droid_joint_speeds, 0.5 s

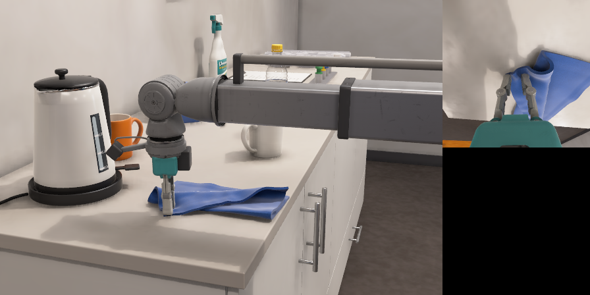R joints 44 190 172 -1 -90 -14, 654 -584 14, -1 -1 -100, -49 -87 2, 17. Torso joints 588. Camera 962 282 396, -41 -86 -29, -90 43 -1

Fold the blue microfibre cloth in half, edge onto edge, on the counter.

[0.07, 0.009, 0.009, 0.30, -0.08, -0.07, 0.92, 0.000]
